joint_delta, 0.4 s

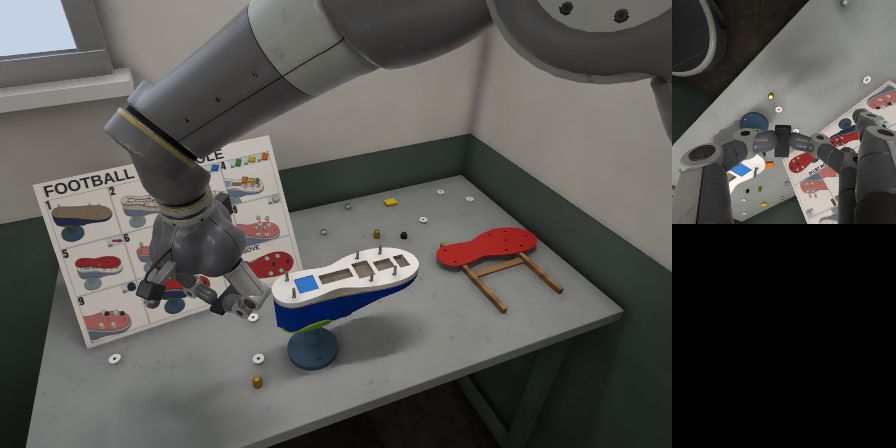R joints -53 48 3 74 -28 64 -22, 481 545 191, 13 -1 -99, 41 91 4, 13, tips 0 -21 158, 30 98 176, 0 16 160, -30 95 176. Torso joints 805. Base. Camera 27 379 656, 81 0 -59, -1 -100 -2

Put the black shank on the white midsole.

R524448429554550512628487t500504498i500500500m500494497r500500500
